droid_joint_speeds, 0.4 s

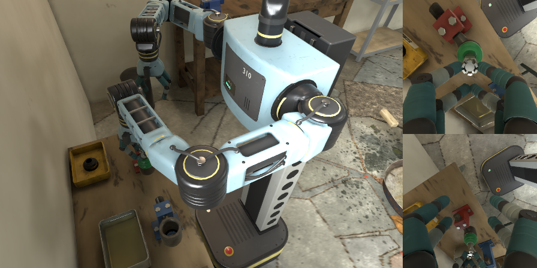R joints 88 78 -76 142 -81 97 95, 309 -238 226, 0 1 -100, -87 50 1, 56, tips 19 -36 131, 19 36 131, -19 37 131, -19 -36 131. L joints 87 10 -89 90 -93 90 -139, 423 -44 164, 0 0 -100, -76 65 0, 19, tips 19 17 131, 19 -17 131, -19 -7 127, -19 7 127. Torso joints 730. Base. Camera 457 494 778, -28 -63 -72, -91 41 0

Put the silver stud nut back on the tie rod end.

[0.00, 0.00, 0.00, 0.00, 0.00, 0.00, 0.00, 0.50, 0.000, 0.000, 0.000, 0.000, 0.000, 0.000, 0.000, 0.000, 0.000, 0.000, 0.000, 0.000, 0.00, 0.00, 0.00, -0.01, 0.00, 0.00, 0.00, 0.77, 0.000, 0.035, 0.007, 0.000, -0.053, 0.015, 0.000, -0.019, 0.003, 0.000, 0.019, 0.004, 0.000, 0.000, 0.000, 0.000]
